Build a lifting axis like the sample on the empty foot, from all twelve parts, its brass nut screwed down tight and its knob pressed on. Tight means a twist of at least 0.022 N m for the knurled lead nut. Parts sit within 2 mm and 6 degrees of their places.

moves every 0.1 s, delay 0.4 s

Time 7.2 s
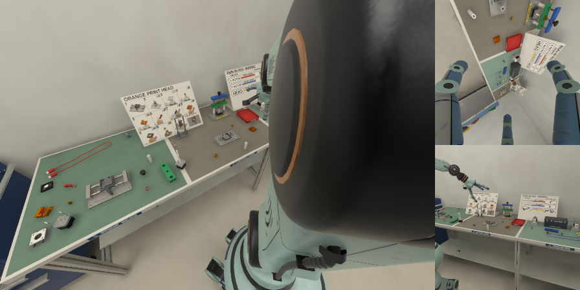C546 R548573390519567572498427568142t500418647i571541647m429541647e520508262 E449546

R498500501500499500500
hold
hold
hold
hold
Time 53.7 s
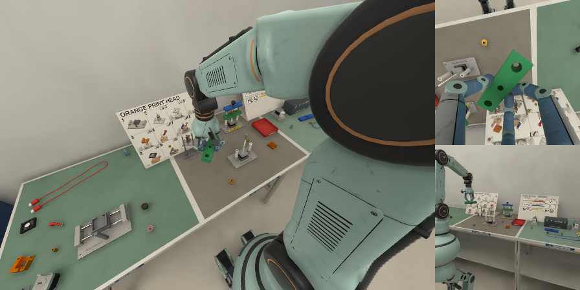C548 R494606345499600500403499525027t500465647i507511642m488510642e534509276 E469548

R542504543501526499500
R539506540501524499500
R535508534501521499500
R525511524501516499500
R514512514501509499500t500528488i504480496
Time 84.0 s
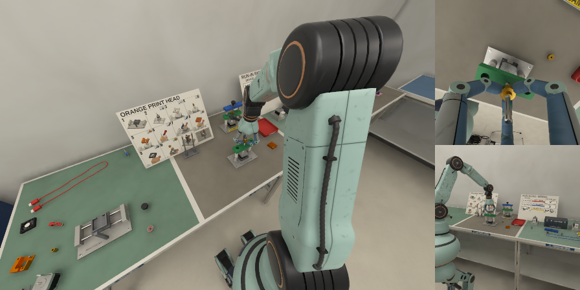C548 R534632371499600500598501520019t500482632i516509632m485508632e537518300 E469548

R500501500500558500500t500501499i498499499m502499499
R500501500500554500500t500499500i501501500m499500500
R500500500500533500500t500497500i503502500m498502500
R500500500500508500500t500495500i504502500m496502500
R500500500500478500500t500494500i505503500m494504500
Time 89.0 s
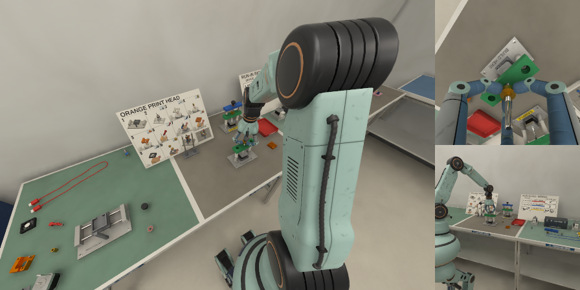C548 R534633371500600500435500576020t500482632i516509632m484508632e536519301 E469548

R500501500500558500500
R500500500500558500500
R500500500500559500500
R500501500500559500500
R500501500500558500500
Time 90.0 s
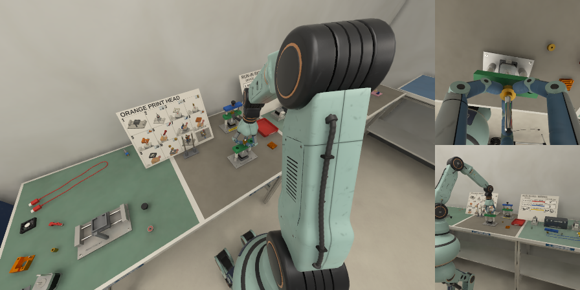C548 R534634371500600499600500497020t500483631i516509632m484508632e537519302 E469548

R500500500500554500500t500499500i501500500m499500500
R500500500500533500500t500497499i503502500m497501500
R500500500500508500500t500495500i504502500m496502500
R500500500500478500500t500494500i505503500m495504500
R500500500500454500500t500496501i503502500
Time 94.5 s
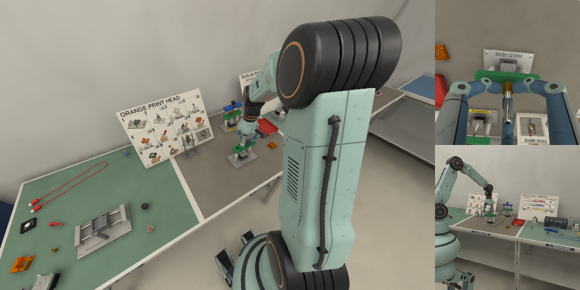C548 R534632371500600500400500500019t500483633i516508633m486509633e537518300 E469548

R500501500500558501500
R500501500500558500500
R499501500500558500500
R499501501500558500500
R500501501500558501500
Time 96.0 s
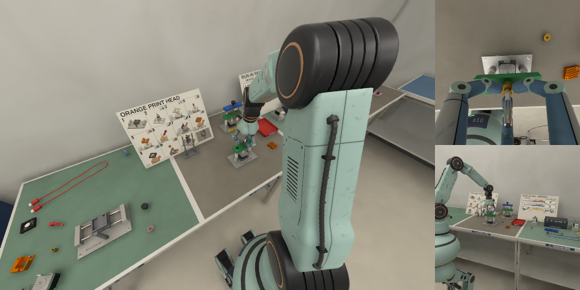C548 R534633372500600500597500476018t500483633i516508633m485508633e536519301 E469548

R500501500500533500500t500497500i503502500m497502500
R500501500500508500500t500495500i504502500
R500500500500478500500t500496500m497502500
R500500500500454499500t500498500
R500500500500443499500
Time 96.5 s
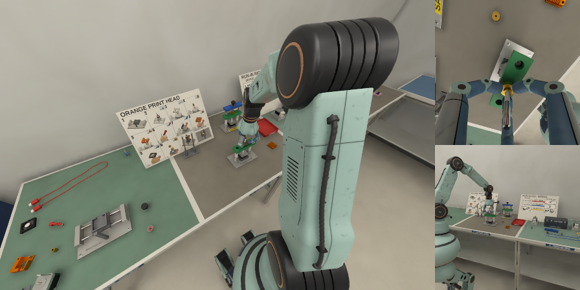C548 R534633371500600500535500406019t500483633i515509633m485508633e536519301 E469548

R500500500500441500500
R500500500500441500500i499500500
R500500500500442500500t500501500
R500500500500442500500
R500500500500442500500
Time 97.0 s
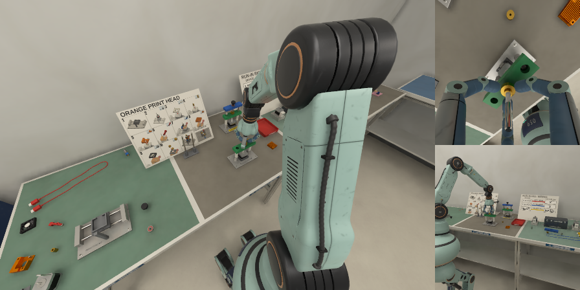C548 R534633371500600500573500432027t500478633i519510633m482511633e536519301 E469548

R500500500500442500500
R500500500500442499500
R500500500500441499500
R500500500500441500500
R501500500500442500500
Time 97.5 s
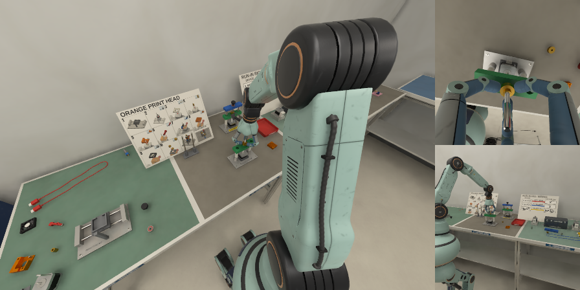C548 R534633371500600500594500534027t500479633i518511633m481511633e536519301 E469548

R500500500500442500500
R500500500500442500500
R500500500500441499500
R500500500500442499500
R500500500500443500500
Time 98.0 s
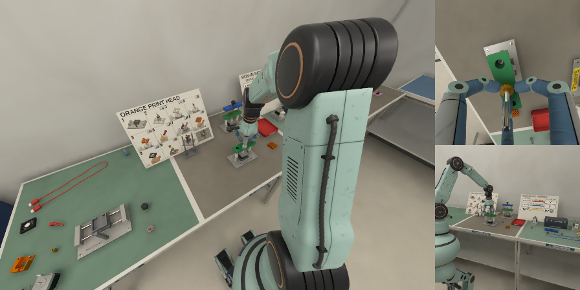C548 R534633371500600500502500600026t500479633i518511633m481511633e536519301 E469548

R500500500500442500500
R500500500500442499500
R500500500500441499500
R500500500500442500500
R500500500500442500500
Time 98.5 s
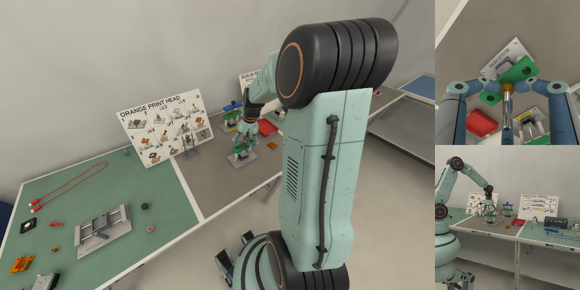C548 R534633371499600500418500557026t500479633i518511633m481511633e537519301 E469548

R500500500500442499500t500505500i495497500m504497500
R500500500500442499500
R500500500500446500500t500505500m505497500
R500500500500466500500t500499500i500500499m505498500
Rt500500499i499498499m501500499
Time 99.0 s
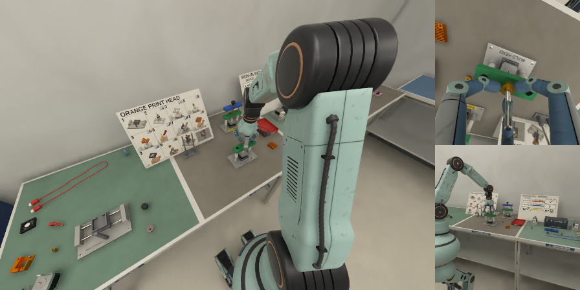C548 R534633371499600500412499453026t500479633i518511633m481511633e537519301 E469548

Rt500503498i495496497m504498497
Rt500504497i493496496m505497496
R500501501500504500500t500504497m506497496
R500501501500522500500t500505497i492495495m507496495
R500501500500542501500i491495495
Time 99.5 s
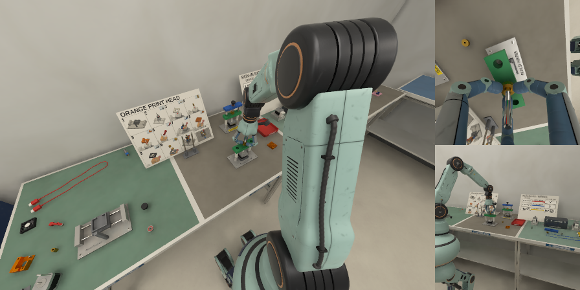C548 R534633371500600500467500406019t500482633i516509633m486508633e536519301 E469548

R500501500501551501500t500506496i490494494m508495494
R500501501500553500500m509495494
R500501501500552500500t500507496i489494493
R500501500500552500500i488493493m510494493
R500501500500552501500t500508495i487493492m511494492
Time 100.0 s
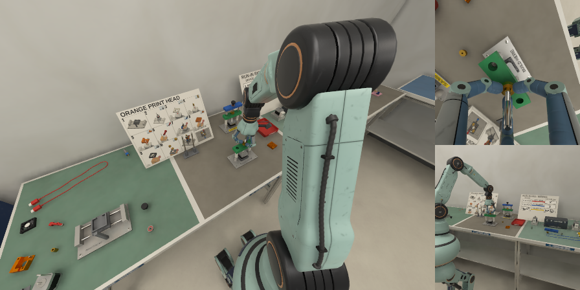C548 R534633371500600500439499421019t500483633i516509633m486508633e537519301 E469548

R500501500500552501500
R500501500500553500500t500509494i486492490m512493491
R499501500500553500500
R499501500500553501500
R500501500500552501500
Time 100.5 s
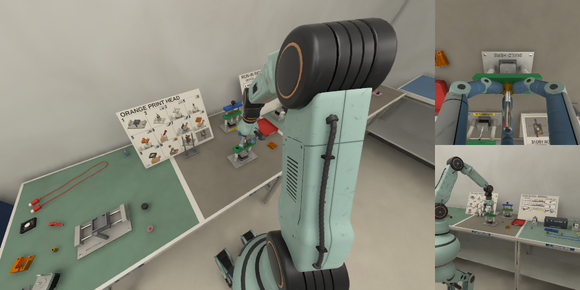C548 R534634371500600500402500518019t500483633i516509633m486508633e536519301 E469548

R500502501500552500500
R500502501500553500500
R499501500500553501500
R499501500500552501500
R500502500500544500500
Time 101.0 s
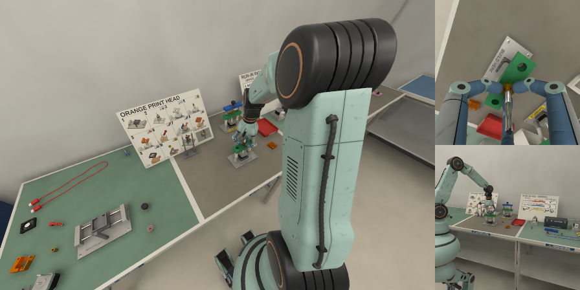C548 R534634371500600500461500592019t500483632i516509633m486508633e536519302 E469548

R500501500500536500500
R500501500500533500500
R500501501500532500500
R500501501500531500500
R500501500500531500500
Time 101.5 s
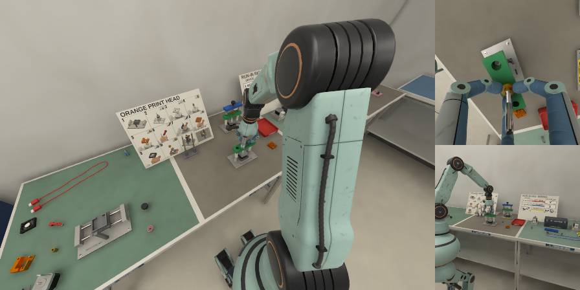C548 R534634371500600500542500591019t500483632i516509633m486508633e536519302 E469548

R500502500500532500500
R500501500500532500500i484495490m510491492
R500500500500491500500
R500500500500478500500t500510494i481499490m508487492
hold
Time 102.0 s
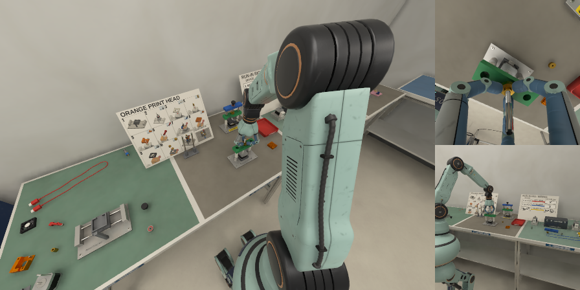C548 R534634371500600500586500550018t500483632i517507633m487509632e536519302 E469548

hold
hold
Rt500506496i490498494m508492494
R500499500t500501499i498500499m502498499
R500498500t500498500i501501500m499501500
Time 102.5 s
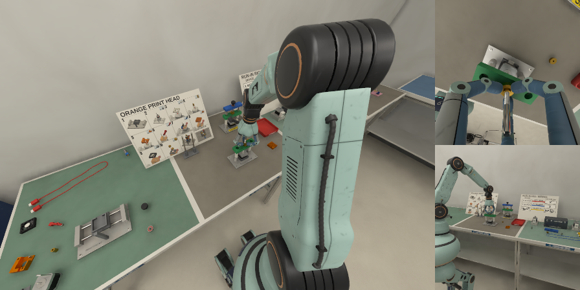C548 R534634371500600500588500547018t500483633i515507633m485510633e536519302 E469548

R500497500t500496500i503502500m497502500
R500493500t500493501i507504500m494504500
R500488500t500495500i506504500m494502500
R500485500m496501500
R500484500i501502500
R500490500
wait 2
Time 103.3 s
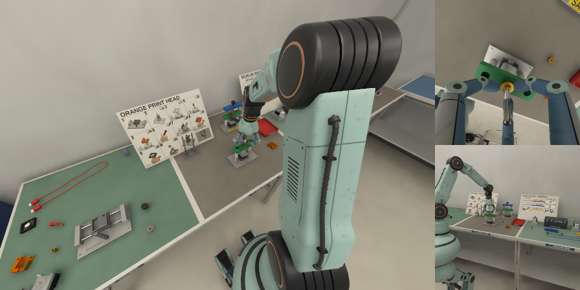C548 R534631371500600500589500546030t500477633i520510633m481512633e537518300 E469548

hold
Rt500498502i502501502m498501502
Rt500486510i513507510m488507510
Rt500468515i531518516m469517516
Rt500451512i541524512m459524512
Rt500461505i537522504m463521504
Rt500474499i523514498m477514498
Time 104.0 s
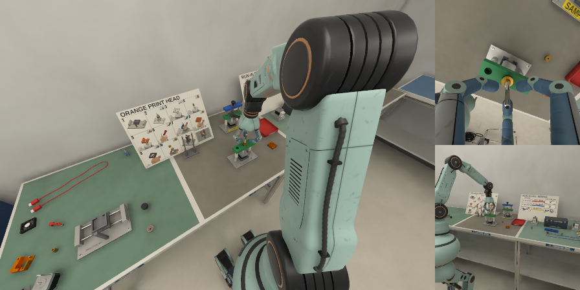C548 R534627371500600500589500546034t500475634i522512634m478513634e537517298 E469548

Rt500489497
hold
Rt500498499
R500494500
R500484500
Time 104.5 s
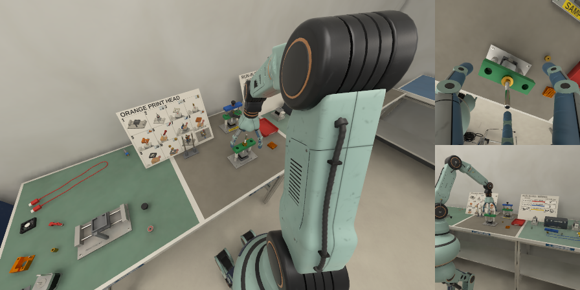C548 R534627371500600500589500546138t500424648i567539648m433539648e537517298 E469548

R499473500500499500500
R498464500500498500500
R492463507503493499500t500512500i490494499m510494499
R484468517508486499500t500513500
R476474529513480499500t500511500i491495499m508495499
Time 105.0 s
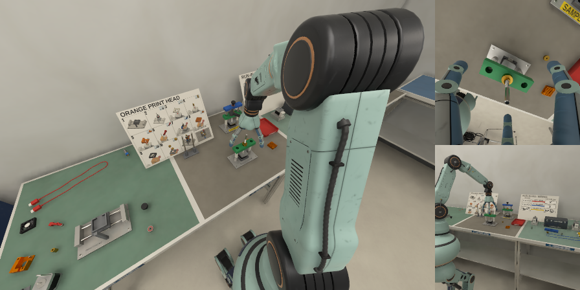C548 R534624371500600500589500546142t500418646i571541647m429541647e537516296 E469548

R471478540519477498500t500507500i491494500m509495500
R468479546523477498500t500505500i489494500m510494500
R465477547524478498500t500505500i489494500m510494500
R463475546525479498500t500506500i490494500m510494500
R461473543526479498500t500507500i490494500m510494500
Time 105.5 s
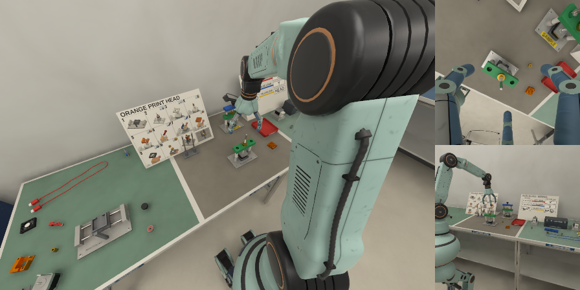C548 R526605381500599515575490566122t500431647i560535646m440535647e535513290 E469548

R459470539526480498500t500508500i490494500m510494500
R456467536526480497500t500508500i490494500m510494500
R453466531525479496500t500509500i490494500m510494500
R450467525524479494500t500509500i490494500m510494500
R449474516520479491500t500508500i490494500m511494500
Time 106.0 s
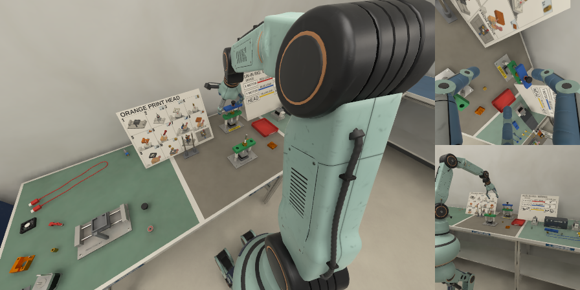C548 R508593404492586551547458578095t500440647i546527647m453527647e533514291 E469548

R449485506515478488500t500511500i490494500m511494500
R453501495507477484500t500512500i490494500m511494500
R460517484498478480500t500512500i491495500m510494500
R467528476492478479500t500513500i495497500m505497500
R475532470488479479500t500513500i496498500m504498500
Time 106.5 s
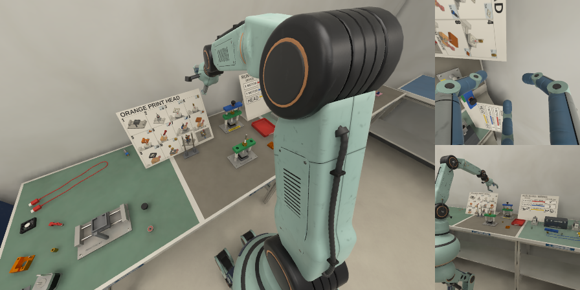C548 R482576420474561575512425565064t500453647i531518647m468518647e528516293 E469548

R483532466485480479500t500503499i496497498m505497498
R488531463484481480500t500509496i486492493m514492493
R492529462483481481500t500504499i497498499m504498499
R496526461482480481500t500511497i492495496m508495496
R498524460482479482500t500513496i489494494m511494494
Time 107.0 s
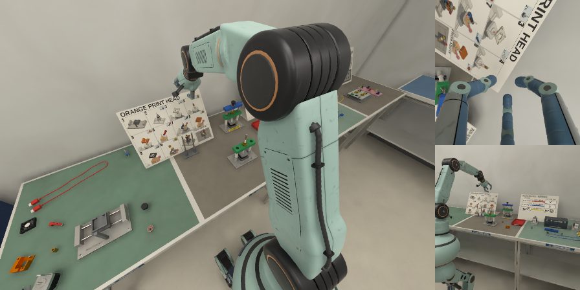C548 R462585410469574560459433562034t500472647i520512647m480512647e522520297 E469548

R499522460482478482500t500498502i506504503m493504503
R498523464483478484500i510506505
R496527470485478487500t500492504
R495528479490482491500
R496524491495490496500
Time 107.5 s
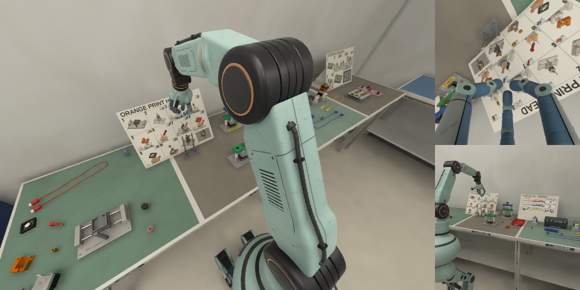C548 R459600388484596524419473552008t500484643i509505641m492505642e516524301 E469548

R498516498498496499500
R500507500
hold
hold
hold
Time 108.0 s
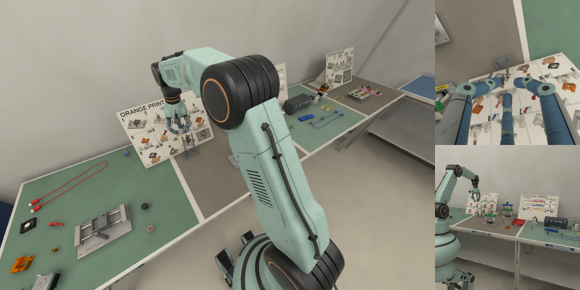C548 R457614374500600500403500524027t500478647i518511646m482511647e509530306 E469548

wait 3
R500509501
R500519502
R499527503501500499500
R500530502t500506500i496498500m504497500
R500527500500500500500
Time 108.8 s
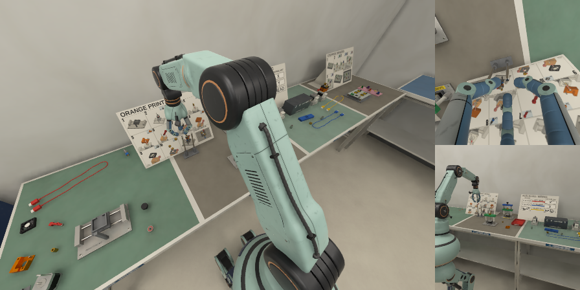C548 R457616374500600500403500524027t500478647i519511646m481511647e508531307 E469548

R500519500t500506500i496498500m505497500
R500510500t500506500i496498500m505498500
Rt500505500i496498500m505498500
R500500500t500505500i496497500m505497500
Rt500506500i496497500m505497500
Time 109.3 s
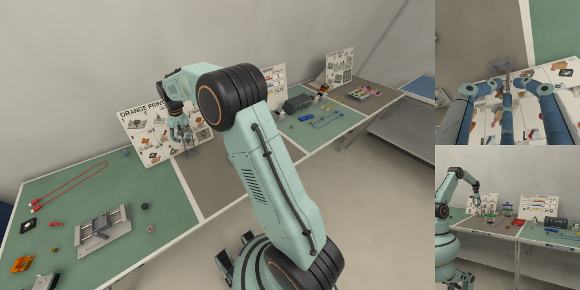C548 R457628375501600500403501524021t500482647i516510646m484509647e506535309 E469548

Rt500506500i496497500m505497500
Rt500501500i500499500m505497500
Rt500502499i498498499m502499499
Rt500507496i492495495m507496495
Rt500513493i485492491m512493491
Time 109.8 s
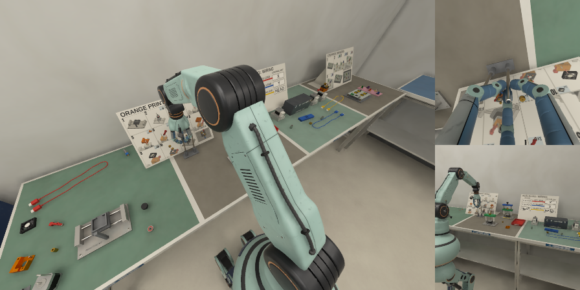C548 R457631375500600500403500524006t500491647i511507647m491505647e506535310 E469548

Rt500511494i486492492m511493492
R500498500
R500490500
R500480501m511494494
R501466500i488492493
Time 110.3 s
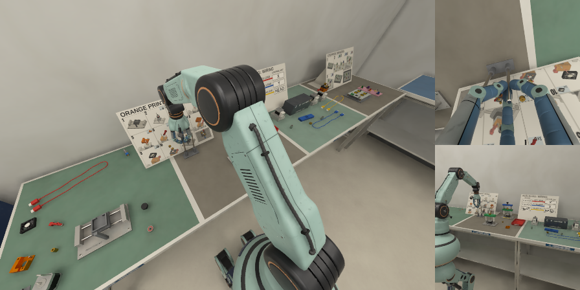C548 R457631375500600500403500524002t500493647i510507647m493504646e506535310 E469548

R501454500t500510495i487491492m512494493
R503446500500499499500t500511494i485490491m513493492
R506445500t500513493i483489489m515492490
R511444500500498500500
R517446500500496500500
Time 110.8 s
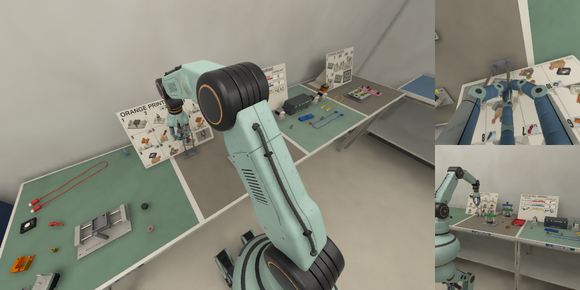C548 R457623375500600500403500524002t500493647i510507647m493504646e507533308 E469548

R527451501500494500500m515492490
R537460502499493500500
R547473503499491499500
R554487503500489499500
R557495503500488499500
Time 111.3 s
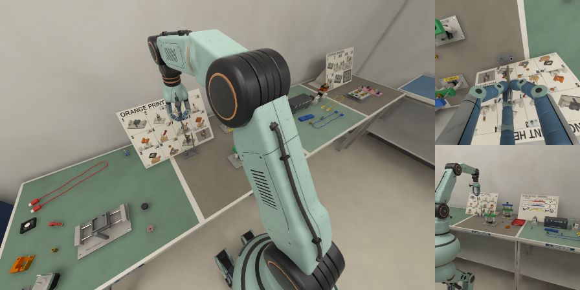C548 R462593375500600501402500520002t500493646i510506647m494504646e512527303 E469548

R558498502500488499500
R558500503500488499500
R559500503500488499500
R558500503500489499500
R557500503500489499500
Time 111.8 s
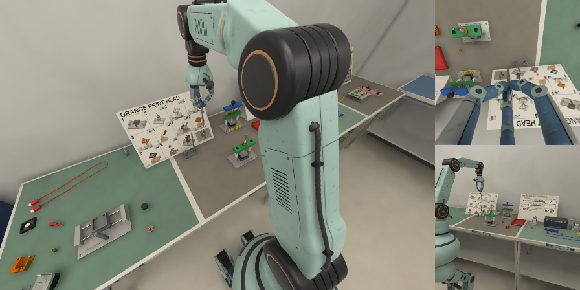C548 R487580376500600501400500502002t500493646i510506647m494504646e524519297 E469548

R556501503500489499500
R553504503500489499500
R546516503500491499500
R535530503500493499500
R522540502500495499500
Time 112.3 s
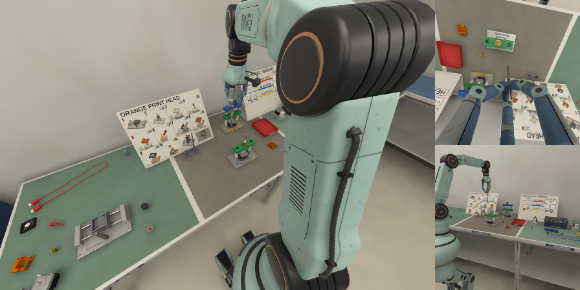C548 R519580378500600501402500480002t500493646i510506647m494504646e534514292 E469548

R513542501t501513493i483489489m515493490
R506533501500499499500
R502522500
R500511500
Rt501509495i487491492m510496494
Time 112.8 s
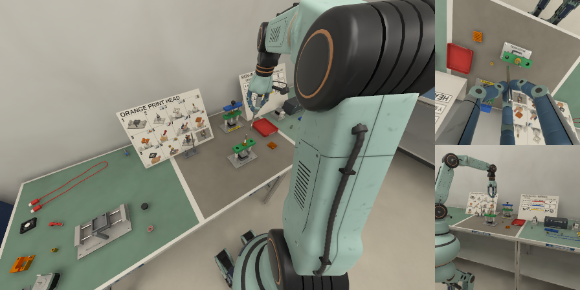C548 R541592379500600500406500465002t500493646i510506647m494504646e539514293 E469548

Rt501509495
Rt501509495
Rt501509495m511496494
hold
hold
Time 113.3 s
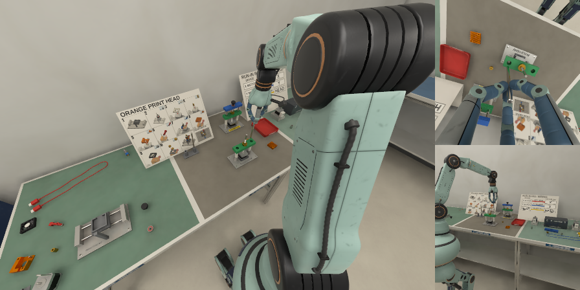C548 R543602379501600500407501464002t500493646i511506647m493504646e539515295 E469548

hold
R502506496499500500500
R504513493498500501500
R503516495498500501500
R501515498t501509495i486491491
R500513500
R500510500
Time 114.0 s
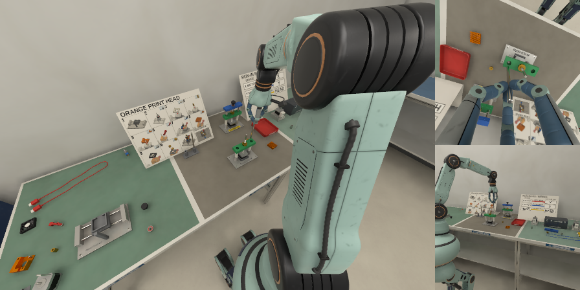C548 R543604378500600499407500464002t500493646i511506647m493504646e540515295 E469548

R500506500
Rt501509496
R499500500
hold
hold
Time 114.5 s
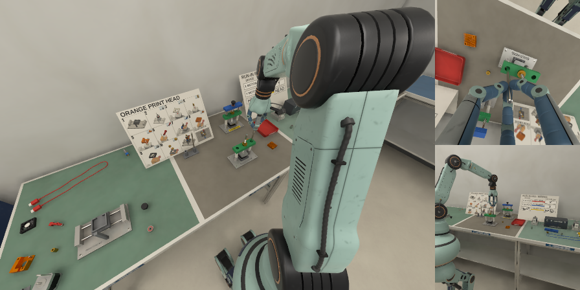C548 R544611377500600498407499464002t500493646i511506647m493504646e540516297 E469548

hold
R500510500
R500519500
R500523501t501509495i485490491m510496495
R500522501t501510494i484490489m512495493
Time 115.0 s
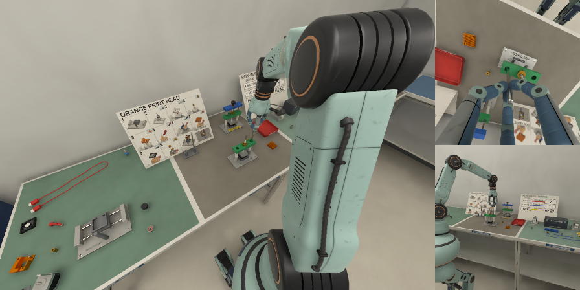C548 R544611377500600498407499464002t500493647i511506647m493504646e540516297 E469548

R500518500t501510494
R500512500t501510494i483489489m513495493
R501506499t501510495i484490490
R501502500t501510495
R500500500t501510495
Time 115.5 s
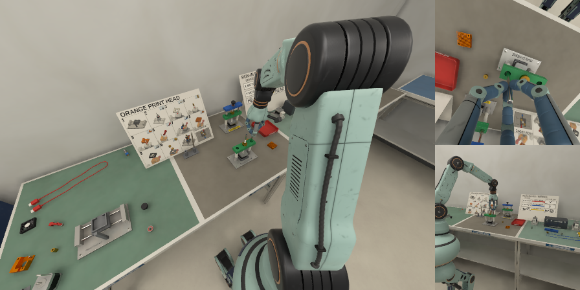C548 R544621378500600498407499464002t500493647i510506647m493504646e540518301 E469548

Rt501510495
R500501500t501510495
R500507500t501510495
R500514500t501510495
R500515500t501510494
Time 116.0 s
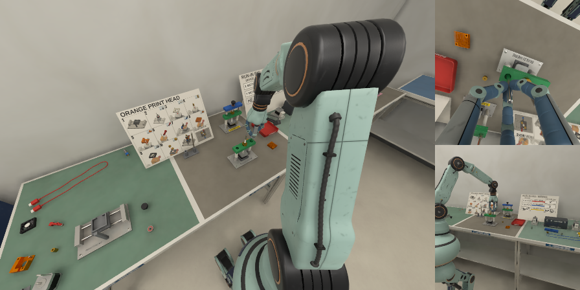C548 R544624377500600498407499464002t500493647i510506647m493504646e540519302 E469548

R500512500t501508496i487492493m509496495
R500507500t500503499i496497498m503499499
Rt500499500i501500500m499501500
Rt500497500i503501500m497502500
Rt500495500i504502500m496502500
